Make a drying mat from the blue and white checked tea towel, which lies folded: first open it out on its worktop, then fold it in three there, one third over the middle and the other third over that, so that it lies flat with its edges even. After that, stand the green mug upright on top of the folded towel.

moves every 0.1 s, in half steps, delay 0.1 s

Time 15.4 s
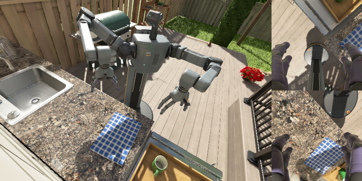C544 R467658419500600500597500526151t522413676i522587676m478587676r478413676e419579512 L585659386500600500403500474151t522588676i522412676m478412676r478588676e661610457

hold
R500504500 L500504500
R500514500e500514500 L500514500e500514500
R500528500e500530500 L500528500e500528500
R500538500e500540500 L500538500e500540500
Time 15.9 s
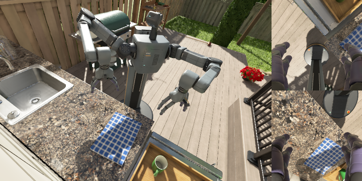C544 R467661419500600500597500526151t522413676i522587676m478587676r478413676e419580512 L585662386500600500403500474151t522588676i522412676m478412676r478588676e661611457

R500546500e500540500 L500546500e500544500
R501550502e499540498 L500552500e502544499
R500542500e500538500 L500542500e500538500
R500540500e500540500 L500538500e500540500
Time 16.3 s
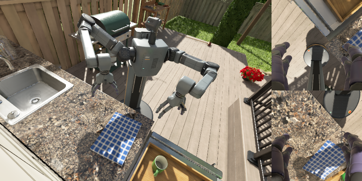C544 R467671419500600500597500526151t522413676i522587676m478587676r478413676e419589512 L585672386500600500403500474151t522588676i522412676m478412676r478588676e662620457

R500540500e500540500 L501538502e500542500
R500538500e500540500 L501540502e500540500
R500538500e500540500 L500538500e500538500
R500538500e500540500 L500538500e500538500
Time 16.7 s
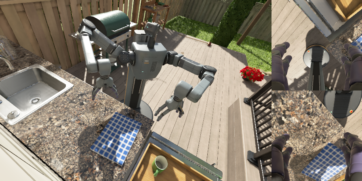C544 R467680419500600500597500526151t522413676i522587676m478587676r478413676e419598512 L585681386500600500403500474151t522588676i522412676m478412676r478588676e662629457

R501538502e500540500 L500538500e500538500
R501536502e500538500 L500538500e500538500
R500536500e500536500 L500536500e500538500
R500534500e502536499 L500534500e500536500
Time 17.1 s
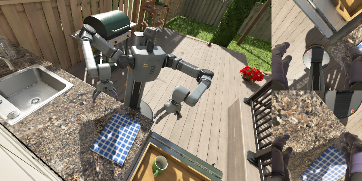C544 R467689419500600500597500526151t522413676i522587676m478587676r478413676e419608512 L585690386500600500403500474151t522588676i522412676m478412676r478588676e662640457

R500528500e501538502 L502528499e500534500
R500514500e501528502 L500514500e498522501
hold
R501500502
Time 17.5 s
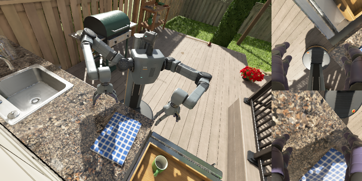C544 R467693419500600500597500526151t522413676i522587676m478587676r478413676e419614512 L585694386500600500403500474151t522588676i522412676m478412676r478588676e661645457

L501502502
hold
hold
R495500489496506500500t500508500i500492500m500492500r500508500 L486502498504492503500t500492500i500508500m500508500r500491500
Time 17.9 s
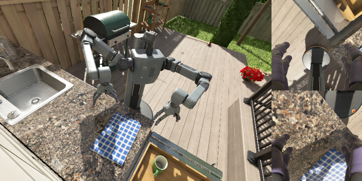C544 R467693419500600500597500526151t522413676i522587676m478587676r478413676e419614512 L585694386500600500403500474151t522588676i522412676m478412676r478588676e661645457

R491500478494514501500t500512500i500488500m500488500r500512500 L469502496507486505500t500488500i500512500m500512500r500488500
R488500472494516501500t500511500i500489500m500489500r500511500 L461502495507484505500t500489500i500511500m500511500r500489500
R488500472492516502500t500508499i500490499m500489499r500511499 L462502492507482505500t500492500i500511500m500511500r500489500
R489498474491516500500t500505500i500489500m500489500r500511500 L463502494508482507500t500495500i500511500m500511500r500489500
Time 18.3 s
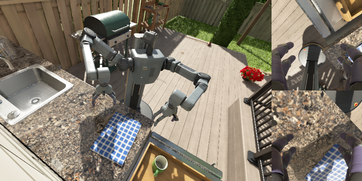C544 R465693413499600495599502514127t522427676i522573676m478572676r478428676e419613511 L577695385496600505407498462128t522574676i522427676m478427676r478573676e656646453

R490498476491514500500t500505500i500489500m500489500r500511500 L465502498508482507500t500495500i500511500m500511500r500489500
R490498476492514502500t500506500i500488500m500488500r500512500 L465502498508482507500t500494500i500511500m500511500r500489500
R489498474492516502500t500508500i500489500m500489500r500511500 L463502494508484507500t500493500i500511500m500511500r500489500
R489500474492516502500t500508500i500488500m500489500r500511500 L463502494507484505500t500492500i500511500m500511500r500489500
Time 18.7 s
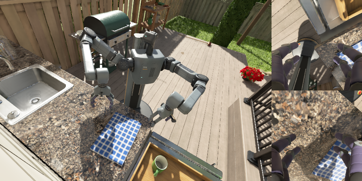C544 R463693408497599490600503504107t522433676i522560676m478559676r478441676e420612510 L570695384490599510413497451109t522567676i522439676m478439676r478560676e652647450

R489500474491514500500t500509500i500488500m500488500r500512500 L463502494505482506500t500491500i500511500m500511500r500489500
R489498474491514500500t500509500i500488500m500488500r500512500 L464502496506482508500t500491500i500512500m500512500r500488500
R490498476492516502500t500509500i500488500m500488500r500512500 L464502496508482507500t500491500i500512500m500512500r500488500
R491498473492516502500t500509500i500490500m500490500r500510500 L464502496508484507500t500491500i500512500m500512500r500488500
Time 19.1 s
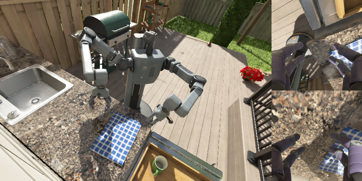C544 R460692402495599484600503492081t522445676i522545676m478545676r478455676e420611508 L561695383484598514420496440083t522556676i522454676m478454676r478546676e647649447

R491498473492516502500t500511500i500495500m500495500r500505500 L464502496508484507500t500491500i500505500m500505500r500495500
R489498474491514500500t500512500i500496500m500496500r500504500 L464502496507482505500t500489500i500504500m500504500r500496500
R489498474489514501500t500502500i500498500m500498500r500502500 L464502496507482505500t500488500
R490498476490516503500t500505499i500488498m500488498r500512498 L464502496508482507500t500495499i500511498m500511498r500489498
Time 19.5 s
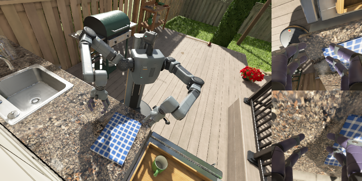C544 R457692395492597478598503479060t522458676i522537676m478537676r478463676e421609505 L552696382477596518430497428059t522540676i522462676m478462676r478538676e641651444

R490498476492516502500t500504500i500499500m500499500r500501500 L464502496506484508500t500497500i500501500m500501500r500499500
R489500474492514502500t500505500 L465502493505484506500t500498500
R491500473491514500500 L464502496507482505500
R489498474491516500500 L462502497508482507500
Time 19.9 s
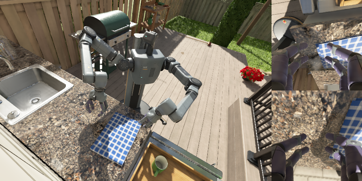C544 R455692390488596474595503468053t522462676i522535676m478535676r478465676e422607503 L545696381471594520439498421054t522537676i522464676m478464676r478535676e638653443

R489498474492516502500t500501500 L464502496508482507500
R492498475492516502500 L466502495508482507500
R492498475492514502500 L464502496506482508500
R489498474492514502500 L464502496506484508500
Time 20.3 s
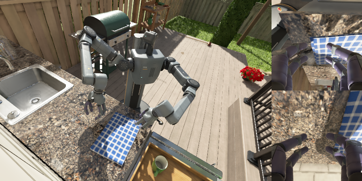C544 R453692384484594470590502457053t522463676i522536676m478536676r478464676e423605499 L536696380463590521451501413054t522537676i522463676m478463676r478536676e634655441

R490500476491514500500 L467502497507484505500
R493500486 L479502499
R498498496498502501500 L494500501501496502500
hold
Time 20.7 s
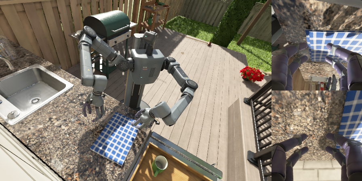C544 R451692380481593468586500450053t522464676i522536676m478536676r478464676e423604496 L530697380458588521459503409054t522537676i522463676m478463676r478536676e631657440

hold
hold
hold
L499520498
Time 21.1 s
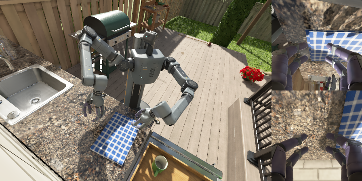C544 R451692380481593468587500450053t522464676i522536676m478536676r478464676e424604496 L530697380458588521460503409054t522537676i522463676m478463676r478536676e631657440

L497538499
L497538499
L500530500
L500524500
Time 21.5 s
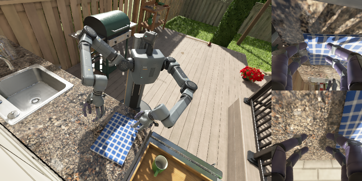C544 R451691380481593468587500450053t522464676i522536676m478536676r478464676e424604496 L530704379458588521459503409054t522537676i522463676m478463676r478536676e631660440

L500516500
L500508500
Lt500501500
hold
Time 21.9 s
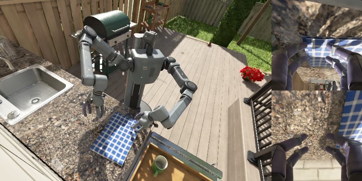C544 R451691380481593468587500450053t522464676i522536676m478536676r478464676e424604496 L530706379458588520460502409053t522536675i522463676m478463676r478536676e632661441

hold
L500506500t500496501i500506500m500506500r500494500
L498506496
L497506495t500496501i500506500m500506500r500494500
L498506496t501495500i500506500m500506500r500494500
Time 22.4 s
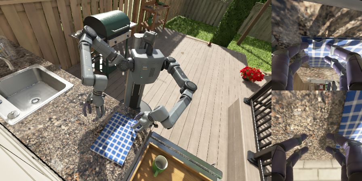C544 R451691380481593468587500450053t522464676i522536676m478536676r478464676e424604496 L530706379458588520460502409045t522532676i522468676m478468676r478531676e631661441

L498506496t501495500i500506500m500506500r500494500
L498506496t501495500i500506500m500506500r500494500
L498506496t500495500i500506500m500506500r500494500
L498506496t500495500i500506500m500506500r500494500
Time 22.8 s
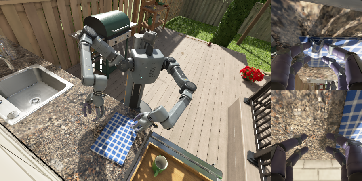C544 R451691380481593468587500450053t522464676i522536676m478536676r478464676e424604496 L529706377458588520459502409033t522527676i522475676m478475676r478524676e630661440

L498506496t500495500i500506500m500506500r500494500
L496506497t500495500i500506500m500506500r500494500
L496506497t501495500i500506500m500506500r500494500
L498506496t501495500i500506500m500506500r500494500
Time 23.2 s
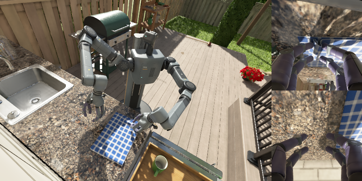C544 R451691380481593468587500450053t522464676i522536676m478536676r478464676e424604496 L528706376458588520459502409019t522520676i522483676m478483676r478516676e628661440

L498506496t500495500i500506499m500506499r500494499
L498506496t500495500i500507499m500506499r500494499
L498506496t500495500i500506499m500505500r500495500
L497506495t501495500i500506499m500504500r500496500
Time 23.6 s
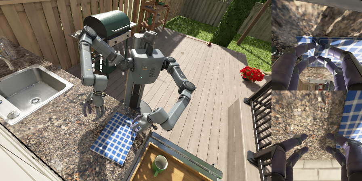C544 R451691380481593468587500450053t522464676i522536676m478536676r478464676e424604496 L528706375458588521460502409010t522516676i522487676m478490676r478510676e627661439

L497506495t501501500i500506499m500504500r500496500
L497506495i500502499m500505500r500495500
L497506495m500506500r500494500
L499506494t500500501i500502499m500504499r500496499
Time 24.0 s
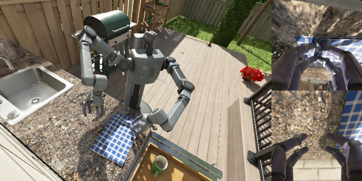C544 R451691380481593468587500450053t522464676i522536676m478536676r478464676e424604496 L527706374458588521459502409008t522515676i522488677m478492677r478508677e625661439

Lt500491497i500515494m500515492r500485492
Lt500483492i500528486m500527484r500473484
Lt500477488i500536479m500535477r500465477
Li500534480m500535478r500465478
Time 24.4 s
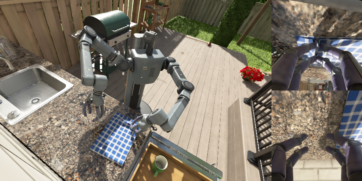C544 R451691380481593468587500450053t522464676i522536676m478536676r478464676e424604496 L527706373458588521460502409001t521512675i522492675m478494676r478506676e624661439

Li500533481m500534479
L497500499r500466479
L484480499498500501500
L471456501496500502500
L465442502496500502500
L465442502496500502500
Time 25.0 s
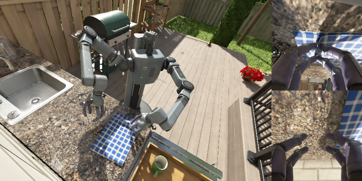C544 R451692380481593468587500450053t522464676i522536676m478536676r478464676e424604496 L523700373457588520460501409001t521512675i522492675m478494676r478506676e621657438

L462452500495500503500
L459466494496500505500
L453486488494500505500
L449504484493500504500
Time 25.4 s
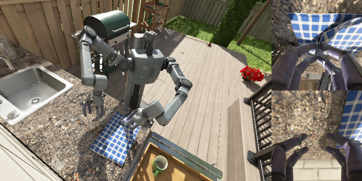C544 R451691380481593468587500450053t522464676i522536676m478536676r478464676e424604496 L515691373456588517460497409001t521512675i522492675m478494676r478506676e616653438

L447516480493500504500
L444524479491500505500
R500500500 L443528477491500505500
L445528476491498505500
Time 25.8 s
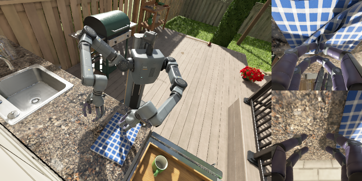C544 R451691380481593468587500450053t522464676i522536676m478536676r478464676e424604496 L502695368453587512459491409001t521512675i522492675m478494676r478506676e602655437

L445528476489498505500
L449526479491500505500
L467516488495500503500
hold
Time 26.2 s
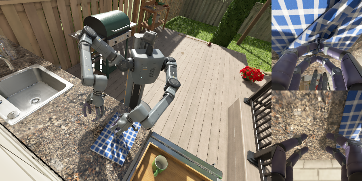C544 R451691380481593468587500450053t522464676i522536676m478536676r478464676e424604496 L491700363450586508460485410001t521512675i522492675m478494676r478506676e592656438

hold
L504498500499498503500
hold
hold
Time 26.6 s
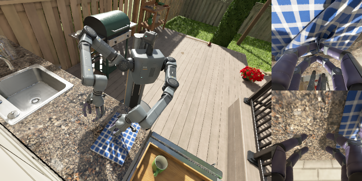C544 R451691380481593468587500450053t522464676i522536676m478536676r478464676e424604496 L490700363449586507460484410001t521512675i522492675m478494676r478506676e592657438

hold
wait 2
L500500500
hold
hold
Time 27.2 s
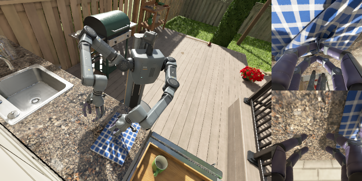C544 R451691380481593468587500450053t522464676i522536676m478536676r478464676e424604496 L490700363449586507461484410001t521512675i522492675m478494676r478506676e592657438

Lt501479490i500532482m500533480r500467480
Lt501486494i500521489m500522487r500478487
Lt501498498i500502497m500501496r500499496
Lt500506501i500489501m500488500r500512500
Lt500507501i500487501m500488501r500513501
Lt500507502i500487502
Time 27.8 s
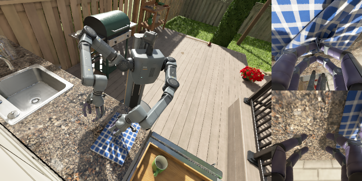C544 R451691380481593468587500450053t522464676i522536676m478536676r478464676e424604496 L490700363449586507461484410005t522514675i522490674m478491674r478509674e592657438

Lt500503501i500495501
Li500499500m500498500
Lt500499500i500502500
hold
Li500501500
hold
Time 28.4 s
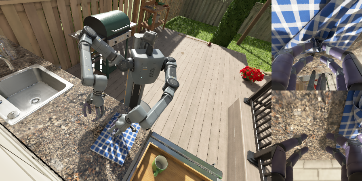C544 R451692380481593468587500450053t522464676i522536676m478536676r478464676e424604496 L490700363449586506461484410020t522519676i522480676m478481676r478520676e592657438

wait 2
L509468504t500504500i500496500m500496500r500504500
L520440508t500513500i500487500m500487500r500513500
L535440511503500496500t500516500i500484500m500484500r500516500
L546458519507502496500
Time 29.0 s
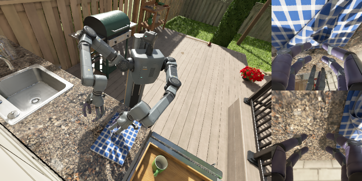C544 R451692380481593468587500450053t522464676i522536676m478536676r478464676e424604496 L493692364449586506461484410037t522528676i522473676m478473676r478528676e595654438

L560480525509502495500
L575500527511500495500
L583510529512500494500
L584516531512502494500
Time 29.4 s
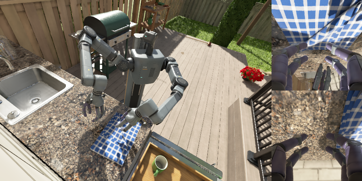C544 R451692380481593468587500450053t522464676i522536676m478536676r478464676e424604496 L507689369453587512460491409053t522536676i522464676m478464676r478536676e607652437

L577522532512502494500
L574526530511500495500
L572528526509500495500
L566528524509502495500
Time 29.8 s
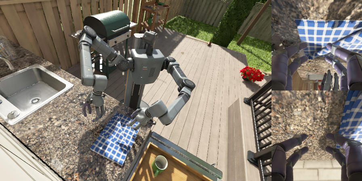C544 R451692380481593468587500450053t522464676i522536676m478536676r478464676e424604496 L524694376456588518460499408054t522536676i522464676m478464676r478536676e624655439

L540518516
L512506505
hold
hold
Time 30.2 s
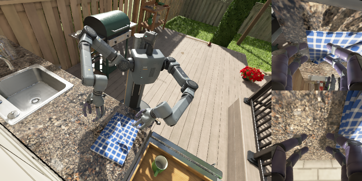C544 R451691380481593468587500450053t522464676i522536676m478536676r478464676e424604496 L531697379457588521460502409054t522536676i522464676m478464676r478536676e631658441

R529506478
R557510457501502502500
R567514447
R565514446501500502500
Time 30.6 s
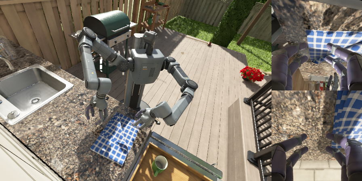C544 R461693372480593469586502449053t522464676i522536676m478536676r478464676e425603483 L531697379458588521459502409054t522536676i522464676m478464676r478536676e631658440

R564512449501498502500
R563512452
R564512449498500501500
R560512451498500501500
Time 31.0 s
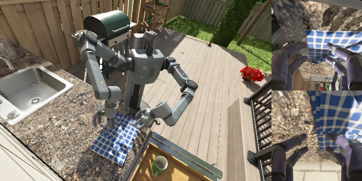C544 R474696361478593470586504449053t522464676i522536676m478536676r478464676e434601464 L531697379458588521459502409054t522536676i522464676m478464676r478536676e631658440

R539508471
R513500491
hold
hold
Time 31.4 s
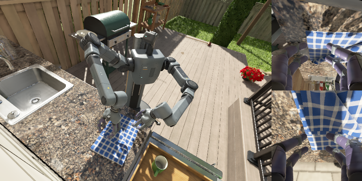C544 R480697357478593470586504449053t522464676i522536676m478536676r478464676e438600459 L531697379458588521459503409054t522536676i522464676m478464676r478536676e631658440

hold
hold
R499516498500498500500 L500520504500502500500
R495530498 L497536508500506500500
